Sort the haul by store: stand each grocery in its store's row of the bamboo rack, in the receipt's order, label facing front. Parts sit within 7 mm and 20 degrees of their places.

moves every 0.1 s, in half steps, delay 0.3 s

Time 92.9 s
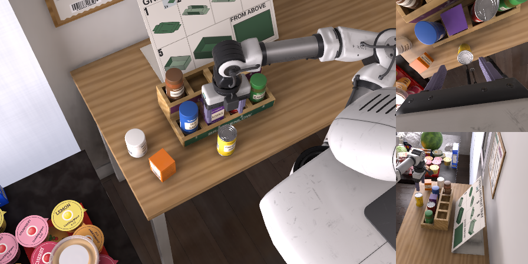C561 R518767413500600498593501535077e607712423

R503528494
R503514496
hold
R500500500
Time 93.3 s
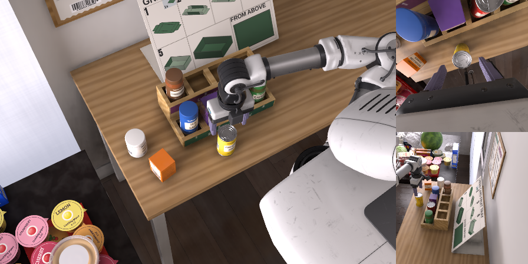C561 R520777410500600500593500537077e610715423

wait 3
R500502500
R500512500
R500522498
R500534498
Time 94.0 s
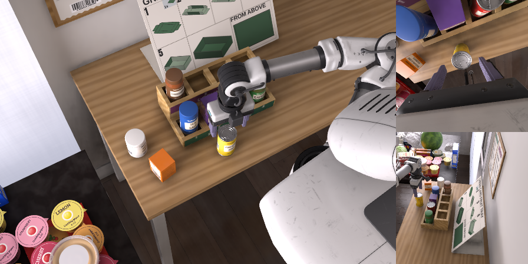C561 R521778410500600500593500537077e610715423

R500540500500498500497
R500542500e498528512
R500540500e498524510
R500536500
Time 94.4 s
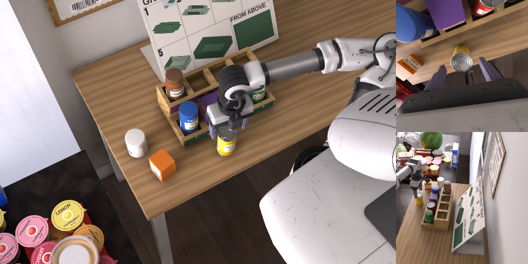C561 R521782410500600500593500537077e609717424

R498530500
R498518500
R500508502
hold
